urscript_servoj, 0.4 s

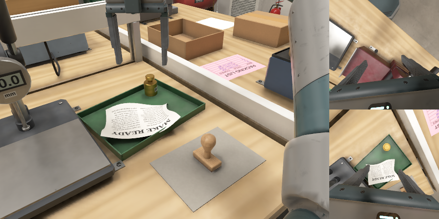R joints 14 121 -11 87 -60 95 78, 380 -692 158, 0 0 -100, -100 -5 0, 107. L joints 124 -19 -121 15 138 -111 34, 678 -79 245, 0 0 -100, 0 100 0, 128. Torso joints 519. Camera 213 -121 409, 16 -81 -57, -98 -17 -3
servoj([0.2385, 2.1119, -0.1972, 1.5108, -1.0501, 1.6632, 1.3663]) # right
rq_move(42) # right
servoj([2.1634, -0.3253, -2.1122, 0.2622, 2.4167, -1.9394, 0.5916]) # left
rq_move(0) # left
set_torso([0.519])

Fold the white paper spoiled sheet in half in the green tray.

servoj([0.3283, 2.0441, -0.2574, 1.7539, -1.1162, 1.5860, 1.2935]) # right
rq_move(64) # right
servoj([2.1630, -0.3260, -2.1123, 0.2605, 2.4165, -1.9401, 0.5909]) # left
